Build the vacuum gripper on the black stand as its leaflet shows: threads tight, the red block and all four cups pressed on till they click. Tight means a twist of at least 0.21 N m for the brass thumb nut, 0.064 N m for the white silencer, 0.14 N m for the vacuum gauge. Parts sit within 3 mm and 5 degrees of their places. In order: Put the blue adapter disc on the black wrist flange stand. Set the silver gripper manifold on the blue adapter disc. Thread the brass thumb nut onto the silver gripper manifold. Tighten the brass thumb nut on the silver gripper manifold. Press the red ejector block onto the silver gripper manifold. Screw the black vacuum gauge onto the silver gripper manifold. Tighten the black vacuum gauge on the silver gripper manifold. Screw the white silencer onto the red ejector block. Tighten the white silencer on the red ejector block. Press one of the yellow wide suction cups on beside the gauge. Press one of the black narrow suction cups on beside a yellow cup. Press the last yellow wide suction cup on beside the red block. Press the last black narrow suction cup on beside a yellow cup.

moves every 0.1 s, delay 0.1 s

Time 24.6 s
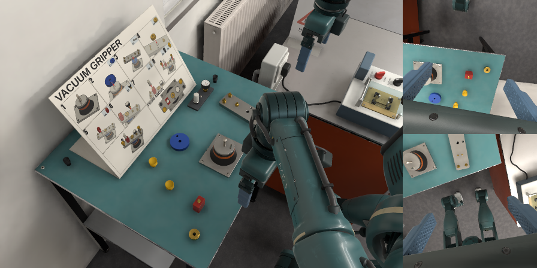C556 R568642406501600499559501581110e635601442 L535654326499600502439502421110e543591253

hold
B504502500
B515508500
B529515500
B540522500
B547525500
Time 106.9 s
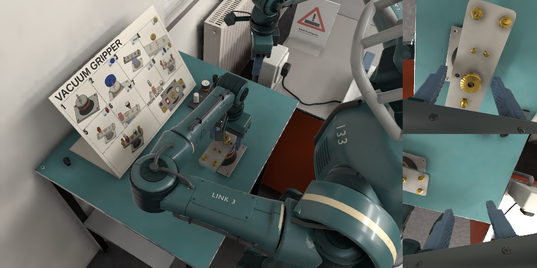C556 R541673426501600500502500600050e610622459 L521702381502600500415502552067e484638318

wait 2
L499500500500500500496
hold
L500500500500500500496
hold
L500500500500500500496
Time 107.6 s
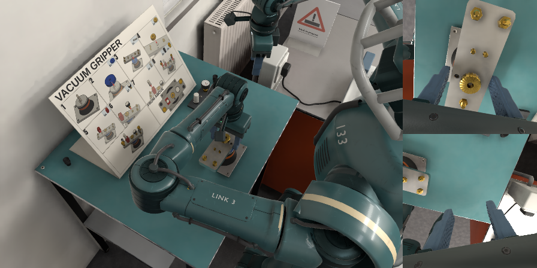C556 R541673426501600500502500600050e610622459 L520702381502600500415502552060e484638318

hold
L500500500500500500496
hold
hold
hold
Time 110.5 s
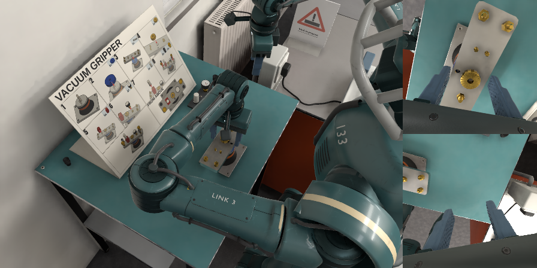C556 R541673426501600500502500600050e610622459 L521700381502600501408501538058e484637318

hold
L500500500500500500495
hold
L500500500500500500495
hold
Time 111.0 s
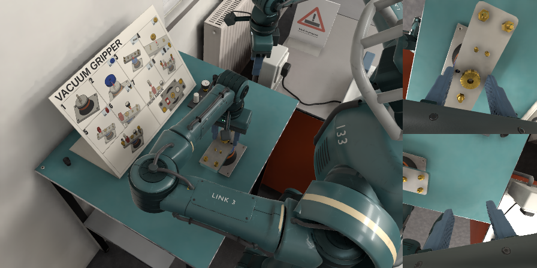C556 R541673426501600500502500600050e610622459 L521700381502600501408502538044e484637318

L500500500500500500495
hold
L500500500500500500495
hold
L500500500500500500495
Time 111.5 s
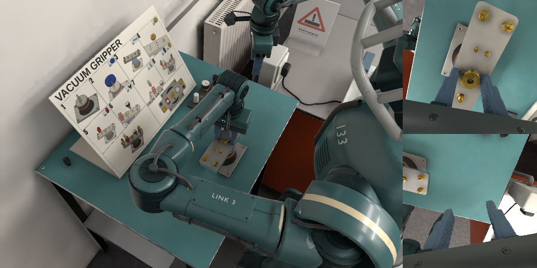C556 R541673426501600500502500600050e610622459 L521700381502600501408502538029e484637318

hold
L500500500500500500495
hold
L501500499500500500495
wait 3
L500500499500505500500
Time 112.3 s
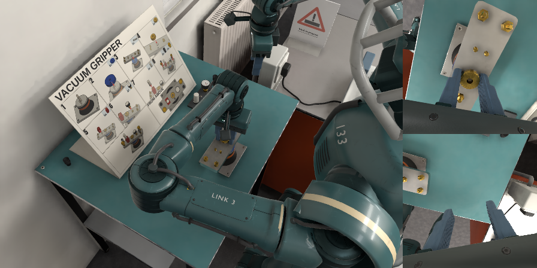C556 R541673426501600500502500600050e610622459 L520700381502600501408501539026e484637318

L500500499500511500500
L501500499500518500500
L501500500500523500500
L501500500500526500500
L501500499500527500500
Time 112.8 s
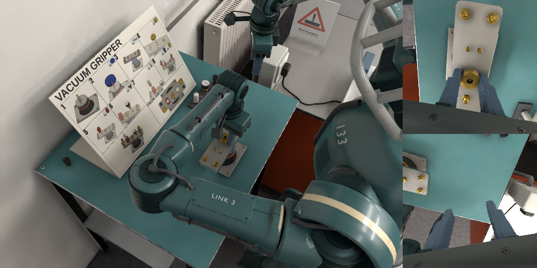C556 R541673426501600500502500600050e610622459 L520700381502600500426501567026e484637317

Re501500500 L501500499500527500500e500497500
L501500499500526500500
L501500499500520500500
L501500499500514500500
L501500499500508500500
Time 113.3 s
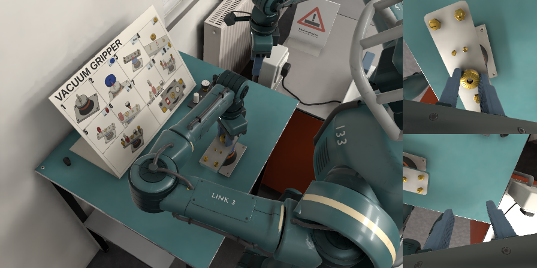C556 R541673426501600500502500600050e610622459 L520700382502600499458501591026e484637317

hold
hold
L501500499500505500500
L501500499500510500500
L501500499500517500500
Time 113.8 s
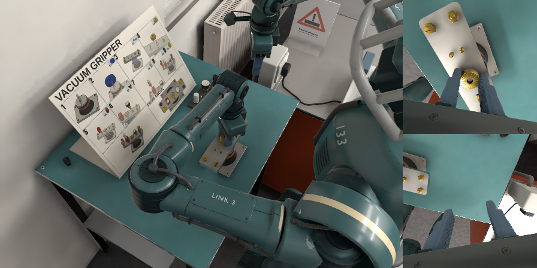C556 R541673426501600500502500600050e610622459 L520700382502600499470501595026e484637317

L501500499500523500500
L501500499500527500500
L501500499500527500500
L501500499500527500500e500498500
L501500499500526500500
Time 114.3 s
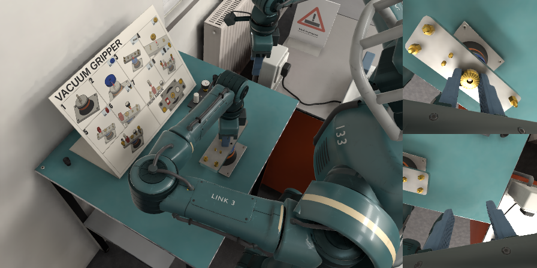C556 R540672426501600500502500600050e610622459 L520700383501600498513501599026e484637317

L501500499500521500500
L501500499500514500500
L501500499500508500500
hold
hold
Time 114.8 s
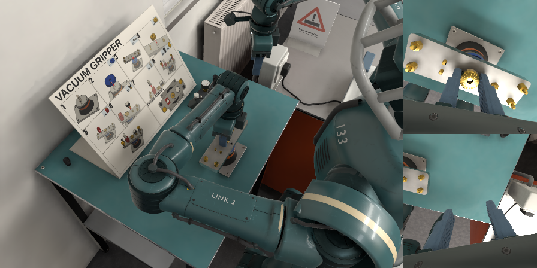C556 R541673426501600500502500600050e610622459 L520700383501600498535501594026e484637317

L501500499500504500500
L501500499500510500500
L501500499499518499500
L501500499499524499500
L501500499500526500500
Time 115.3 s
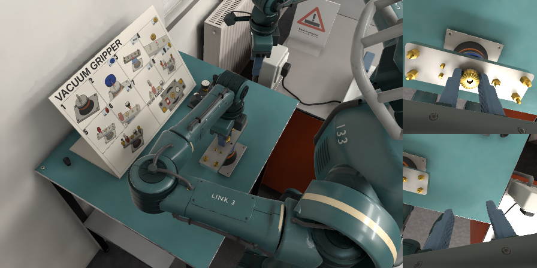C556 R541673426501600500502500600050e610622459 L521700383500600498561501579026e484637317

L501500499500527500500
L501500498500527500500e500497499
L501500498500526500500
L501500498499521500500
L501499498499514500500
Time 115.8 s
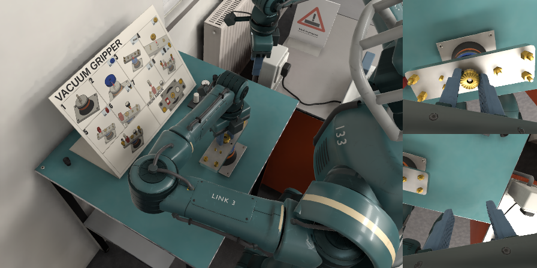C556 R541673426501600500502500600050e611622459 L521700384499600498588501547026e484637317

L501499498499508500500
hold
hold
L501499498499505500500
L501499498499511500500
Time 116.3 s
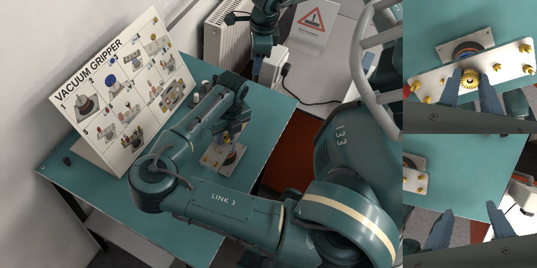C556 R541673426501600500502500600050e610622459 L522700384499600498591502541026e484637317

L501500498500518499500
L501500499500524499500
L501500500500527500500
L501499500500528500500e500497500
L501499500500528500500
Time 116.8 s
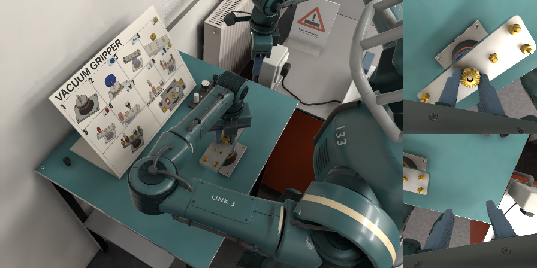C556 R540673426501600500502500600050e610622459 L522700383498600498600502495027e484637317

L501500501500526500500
L502500501500520500500
L502500501500515499500
L502500500500508499500
hold
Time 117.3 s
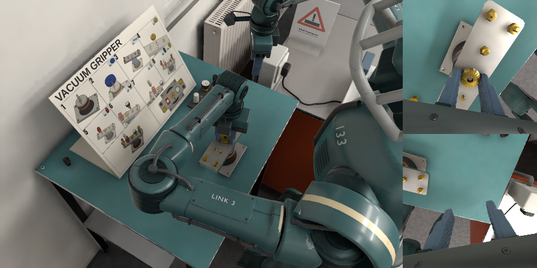C556 R541673426501600500502500600050e610622459 L523700383498600499595501469027e484637317

hold
L502500500500501500492
hold
L502500500500502499500
L502500500500503499500
L502500500500505500500
L503500500500507500500
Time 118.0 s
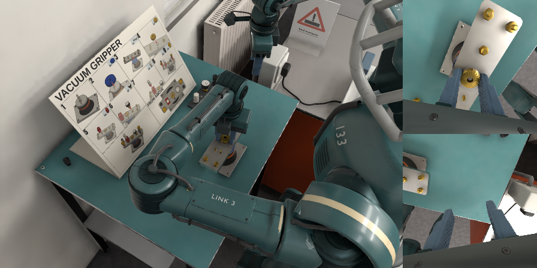C556 R541673426501600500502500600050e610622459 L523700383498600499594502465027e484637317

L502500500500507499500
L502500499500505499500
hold
hold
L502500500500501500515
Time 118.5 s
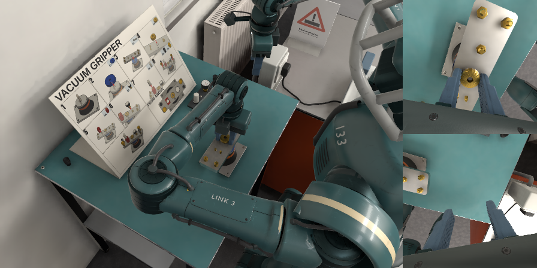C556 R541673426501600500502500600050e610622459 L523700383498600499591502459027e484637317

L502500500500501500509
hold
hold
L500500500500496499500
L500500500500490500500
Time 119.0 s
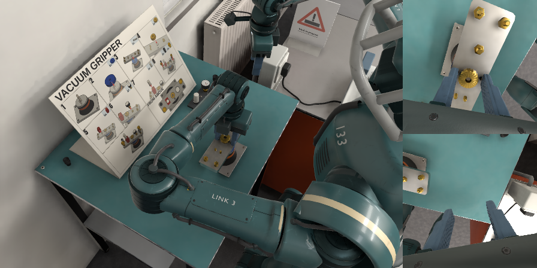C556 R541673426501600500502500600050e610622459 L523700383498600499591501458036e484637317

L500500500500481500500
L500500500500472500500e500498500
L500500500500466500500
L500500500500465500500
L500501500500469500500
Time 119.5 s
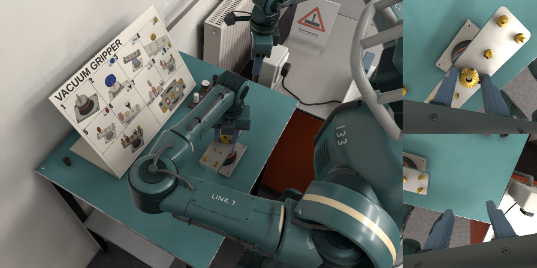C556 R541673426501600500502500600050e610622459 L523700383499600498599501510036e484637317

L500500500500477500500
L500500500500486500500e500497500
hold
hold
hold
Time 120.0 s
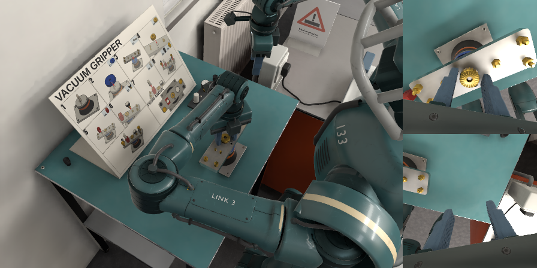C556 R541672426501600500502500600050e610622459 L522700383500600498594501533036e484637317

L500500500500500500464
hold
hold
hold
hold
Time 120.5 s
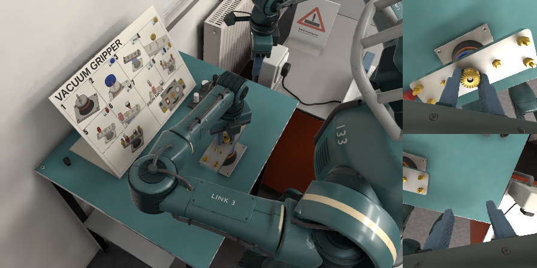C556 R541673426501600500502500600050e610622459 L522700383499600498594501534026e484637317

hold
L501500500500504500500
L501499500500508500500
L501499500500514500500
L501499501500518500500
L501499501500520500500
L501499501500521500500
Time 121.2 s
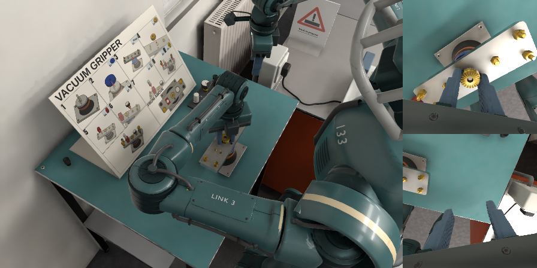C556 R541673426501600500502500600050e610622459 L522700383499600498599502511027e484637317

L501499500500520500500
L502499500500520499500
L502499500500520499500
L502499501501519499500
L502499501501515500500
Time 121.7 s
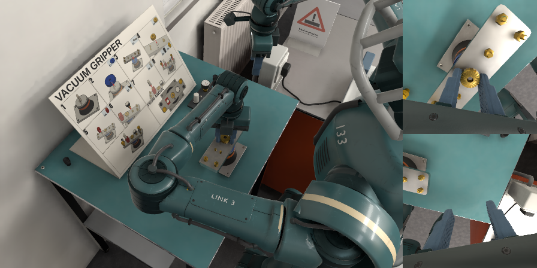C556 R540673426501600500502500600050e610622459 L522700383498600498598501479026e484637317

L502499500500511500500
L502499500500507499500
L502500500500504499500
hold
hold
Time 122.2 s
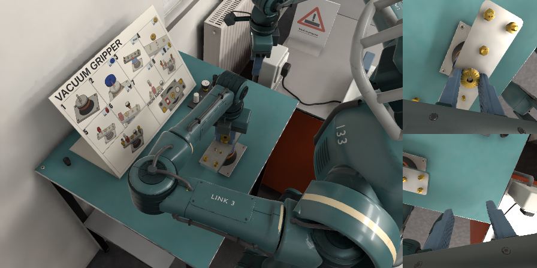C556 R541673426501600500502500600050e610622459 L523700383498600499595502468026e484638317

L502500500500502500514
L502500500500502500512
hold
hold
L499498499500499499512
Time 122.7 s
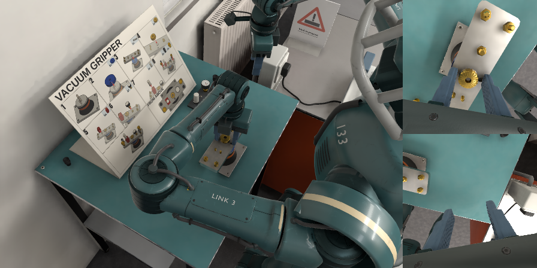C556 R541673426501600500502500600050e610622459 L523700383498600499594502466038e484638317

L500493499500498499500
L500488499500496500500e500491499
L500482498500493501500e500486498
L497483492500489500500
L493489485500485500500
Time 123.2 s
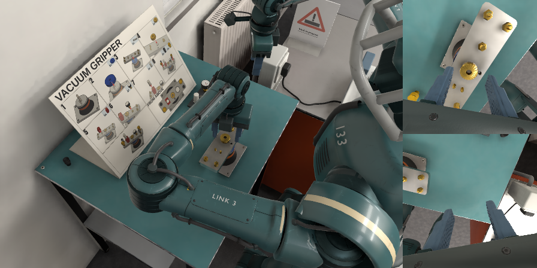C556 R541673426501600500502500600050e610623459 L522693381498600499598501480050e483633315

L490495479500483500500
L490499476499482500500
L489501474499481500500
L488502473500481500500
L487501472500481500500
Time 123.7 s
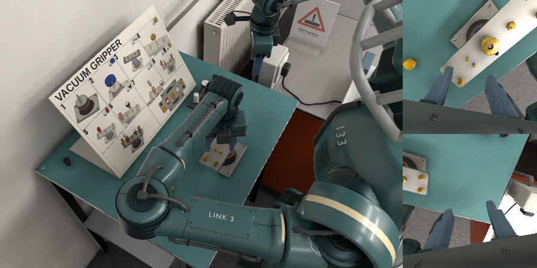C556 R541673426501600500502500600050e610622459 L516692369499600498599501511050e480633301

L488501472500481500500
L489501473500481500500e500498468
L489501473499481500500e501497468
L488500474499481500500
L488501474500481500500
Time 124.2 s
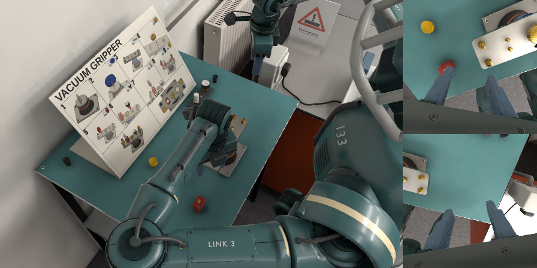C556 R541673426501600500502500600050e611622459 L508693352500600498587501549050e481633283

L489504477500482500500
L492508481500481500500
L494512486499481500500
L495516489499481500500
L496518492500483500500
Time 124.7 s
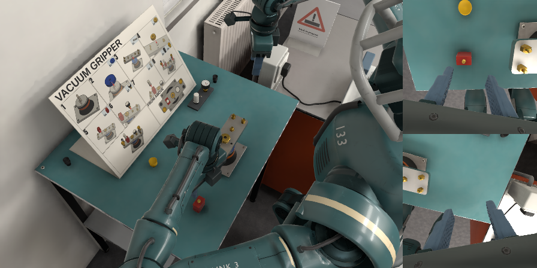C556 R541673426501600500502500600050e611622459 L504698344500600498567501574050e483636271

L498519494500487500500
L499518496500491500500
L499519498500495500500
L499517499
L500513500
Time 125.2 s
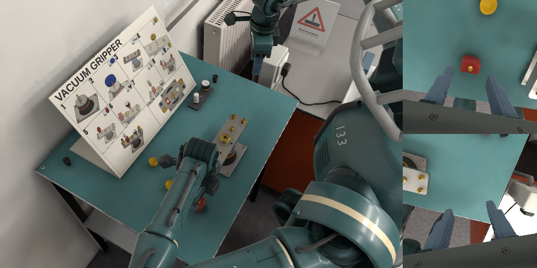C556 R541673426501600500502500600050e610622459 L503709342501600498555501584050e483641269

L500507501e499499501
hold
L500500500
hold
hold
L500502500
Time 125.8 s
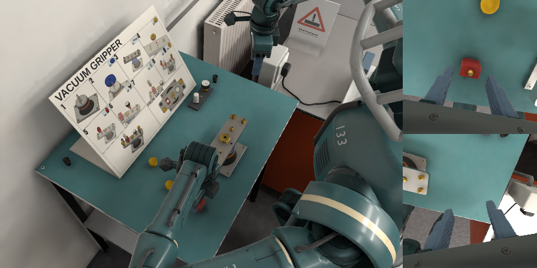C556 R541673426501600500502500600050e610622459 L503710342501600498555501583050e483641270

L499505500
L499509500
L499511501
L500512501
L500512500
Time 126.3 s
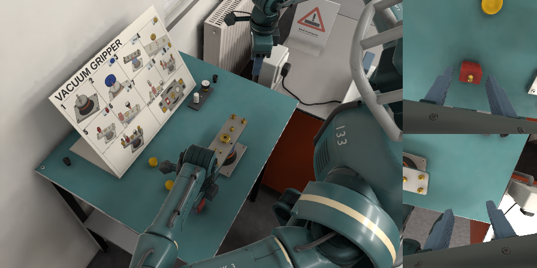C556 R541673426501600500502500600050e610622459 L503715342501600498555501583050e483643270

L500509500
L500506501
hold
hold
L500500500500500500460
